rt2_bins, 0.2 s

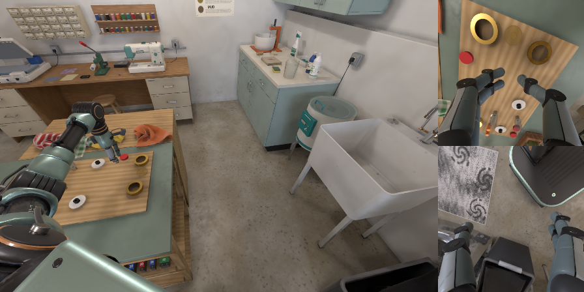R 52 -302 639, -18 -4 -98, 61 78 -14, 126, tips 0 -75 146, 12 74 147, -12 74 147. L 449 649 1021, -1 0 -100, -67 -74 0, 21, tips 0 19 145, 12 -18 147, -12 -19 147. Base. Camera 133 28 1588, 67 27 -69, 37 -93 0

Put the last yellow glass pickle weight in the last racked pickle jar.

0 128 128 128 128 128 128 0 128 128 128 128 128 128 128 128 128 128 128 128 128 128 128 214 128 128 128 128 128 128 128 128 128 138 112 120
